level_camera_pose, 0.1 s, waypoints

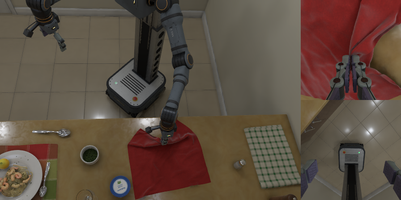R -342 890 718, 0 100 0, -75 0 66, 106. L 171 1214 389, 3 98 -21, -20 21 96, 2. Camera 1295, 7 89 45, 100 -8 0
R414722429500600500425500566106 L543804347503598479480521596002

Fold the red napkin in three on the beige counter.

R415722430500600500425500566106 L543808344503597478480522595004
